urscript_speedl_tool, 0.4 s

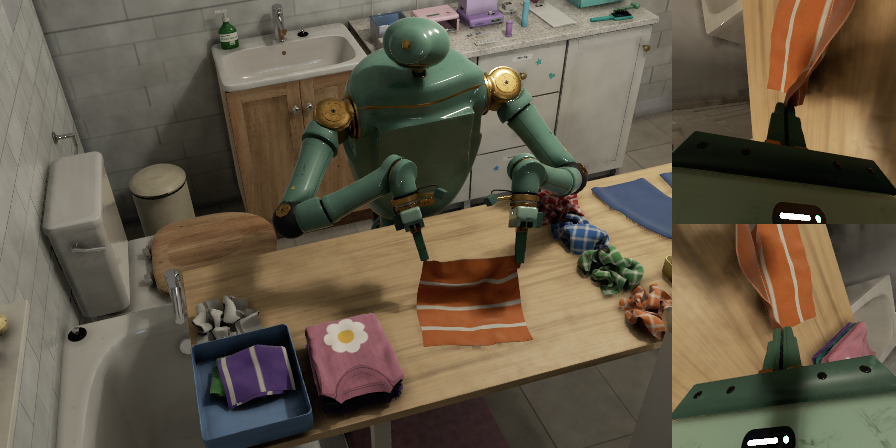R 134 1110 1277, 25 83 -51, -5 -51 -86, 2. L 362 1120 1259, -14 76 -64, 3 65 76, 2. Base. Camera 1243, -4 62 79, 100 7 0

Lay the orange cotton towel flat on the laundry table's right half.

speedl(in_tool([-0.008, -0.046, 0.016, 0.06, -0.03, 0.00]), a=5) # right
rq_move(245) # right
speedl(in_tool([-0.003, 0.053, 0.007, -0.06, -0.01, 0.00]), a=5) # left
rq_move(245) # left
set_base([0.000, 0.000, 0.000])
